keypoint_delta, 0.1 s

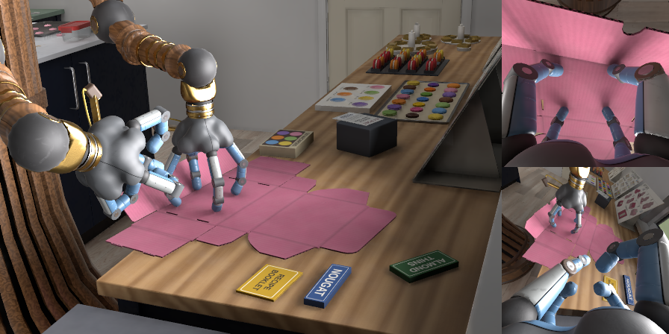R -183 414 1165, 44 44 78, 74 31 -59, 15, tips 0 0 178, 35 0 132, 0 34 132, -34 0 132. L -127 590 1476, 0 100 0, -37 0 93, 116, tips 0 68 179, 68 0 179, 0 -68 179, -68 0 179. Base. Camera 1411, -2 34 94, 100 5 0

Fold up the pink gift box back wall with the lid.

R500500500503501497497498503t500501500i500500500m500500500r500500500 L492500501498500504503499496t500502500i500500500m500499500r500500500 B500500500
